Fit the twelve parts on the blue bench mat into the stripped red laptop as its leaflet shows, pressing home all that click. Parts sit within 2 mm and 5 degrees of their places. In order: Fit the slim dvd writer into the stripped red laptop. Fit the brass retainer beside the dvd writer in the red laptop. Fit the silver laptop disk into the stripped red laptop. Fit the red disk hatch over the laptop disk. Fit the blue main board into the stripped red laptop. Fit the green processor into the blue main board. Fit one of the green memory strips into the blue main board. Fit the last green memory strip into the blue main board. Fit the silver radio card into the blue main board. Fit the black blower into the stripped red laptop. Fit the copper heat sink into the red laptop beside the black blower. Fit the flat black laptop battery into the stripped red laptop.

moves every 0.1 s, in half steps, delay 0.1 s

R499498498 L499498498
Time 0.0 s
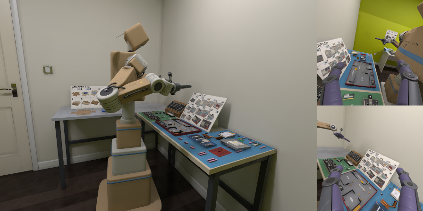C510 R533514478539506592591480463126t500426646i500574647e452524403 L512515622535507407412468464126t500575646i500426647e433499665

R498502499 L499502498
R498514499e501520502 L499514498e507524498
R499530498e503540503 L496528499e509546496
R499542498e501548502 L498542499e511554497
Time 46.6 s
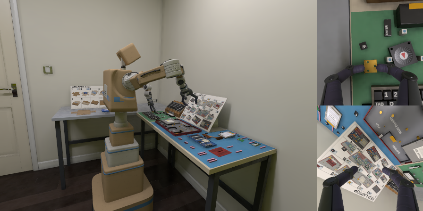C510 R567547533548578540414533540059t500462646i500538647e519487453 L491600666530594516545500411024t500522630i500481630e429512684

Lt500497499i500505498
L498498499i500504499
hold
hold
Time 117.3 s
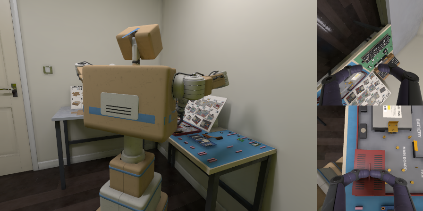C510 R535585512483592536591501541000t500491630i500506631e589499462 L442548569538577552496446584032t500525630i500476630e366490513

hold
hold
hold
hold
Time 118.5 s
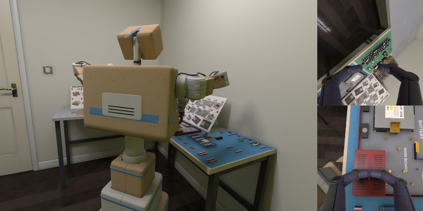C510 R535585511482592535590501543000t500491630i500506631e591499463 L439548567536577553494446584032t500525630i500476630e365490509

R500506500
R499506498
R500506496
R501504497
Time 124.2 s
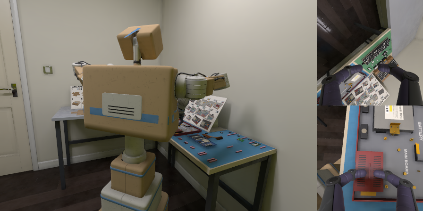C510 R535587512482590539590499543015t500484630i500515631e591502463 L439548567536577553494446584032t500525630i500476630e365490509

R501486497t500499500i500501500
R504478494500504500500
R518480480495514504500
R534488466488528509500
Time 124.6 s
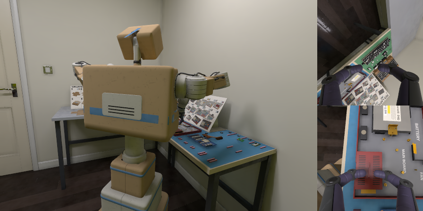C510 R536585511483590539591500541016t500483630i500516631e592500463 L439548567536577553494446584032t500525630i500476630e365490509

R549496454481544511500
R555502447475556514500
R557502447473564512500
R554498450474566510500
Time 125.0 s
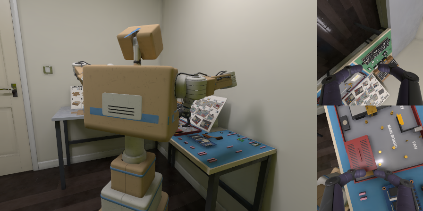C510 R547584502487594531599512506016t500483630i500516631e598499456 L439548567536577553494446584032t500525630i500476630e365490509

R551498453475568507500
R551498453475568507500e513488478
R549496454476568505500
R549494454477568502500
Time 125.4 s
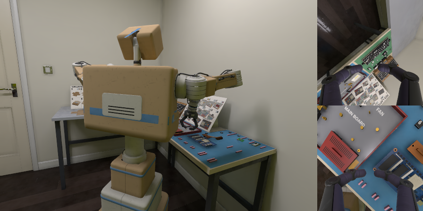C510 R559585491493598519588515455016t500483630i500516631e602498450 L439548567536577553494446584032t500525630i500476630e365490509

R547496455480564499500
R547500455482560498500
R544500458484550497500e508490482
R538498464488538496500e505480485
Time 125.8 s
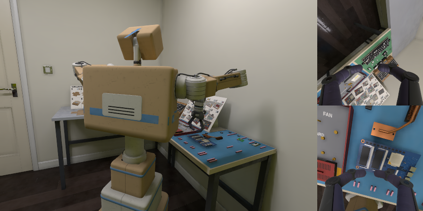C510 R569585481499600506557506418016t500483630i500516631e605497444 L439548567536577553494446584032t500525630i500476630e365490509

R528496472492524496500e507484485
R518500480497514497500
R509504490
R502506495
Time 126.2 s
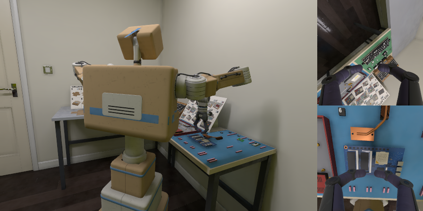C510 R575585476502600502543501410016t500483630i500516631e607494441 L439548567536577553494446584032t500525630i500476630e365490509

R499508498
R500508500
R501506497
R501504497
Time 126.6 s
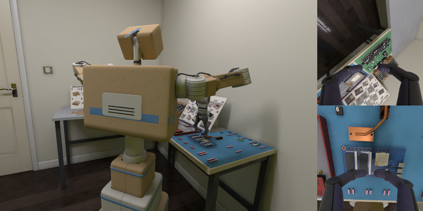C510 R575587476502600502543501410016t500483630i500516631e607496441 L439548567536577553494446584032t500525630i500476630e365490509

R499504498
R499504498
hold
hold
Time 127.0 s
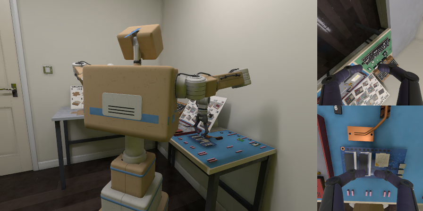C510 R575588476502600502543501410016t500483630i500516631e607496441 L439548567536577553494446584032t500525630i500476630e365490509

hold
hold
hold
R497498497
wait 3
R499504498
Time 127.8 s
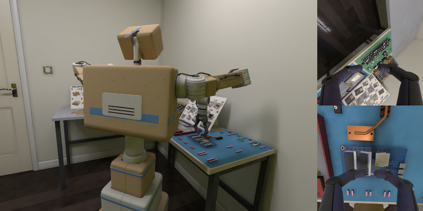C510 R575588476502600502543501410016t500483630i500516631e607497441 L439548567536577553494446584032t500525630i500476630e365490509

R499514498499500503500
R499526498
R502530499
R501524497
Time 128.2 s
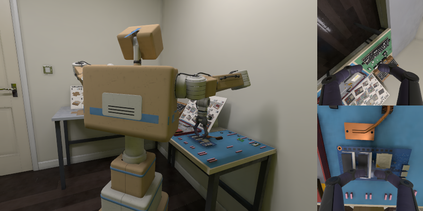C510 R575593476501600501543501410016t500483630i500516631e607499442 L439548567536577553494446584032t500525630i500476630e365490509

R499514498
R499508498
R499504498
hold
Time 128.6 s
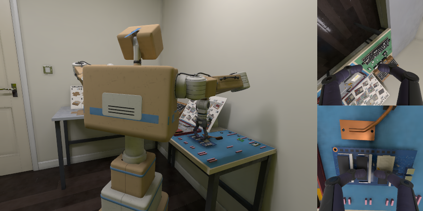C510 R575596476501600501543501410016t500483630i500516630e607501443 L439548567536577553494446584032t500525630i500476630e365490509

R499502498
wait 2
Rt500505500i500496501
R499500498
R499498498t500505500
Rt500503500i500496501
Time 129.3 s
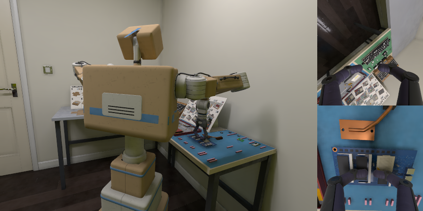C510 R575596476501600501543501410010t500487630i500514630e607502443 L439548567536577553494446584032t500525630i500476630e365490509

Rt500503500i500496500
Rt500503500i500495500
Rt500504500i500495500
Rt500501500i500495500
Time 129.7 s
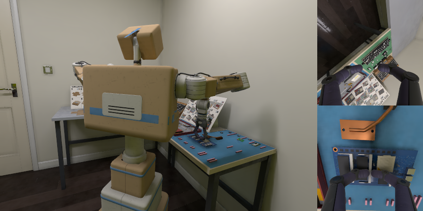C510 R575596476501600501543501410002t500491630i500509630e607502443 L439548567536577553494446584032t500525630i500476630e365490509

Rt500501498i500497498
Rt500502498i500495497
R499500498t500504498i500495497
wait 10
R499488498
R499476498
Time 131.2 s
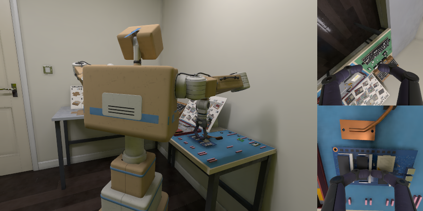C510 R575596476501600501543501410001t500491630i500508631e607502443 L439548567536577553494446584032t500525630i500476630e365490509

R495458504i500494496
R490444514i500492496
R476446545497500499500t500504498i500491495
R461458577
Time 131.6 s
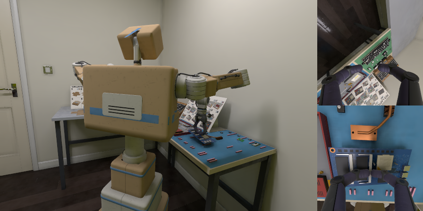C510 R573587479501600501543501410000t500492630i500509631e607497443 L439548567536577553494446584032t500525630i500476630e365490509

R448474601497500499500t500506496i500489493
R448488607497500499500e411478593
R451494608497500497500t500507496i500488492e401482589
R457494602e402498575
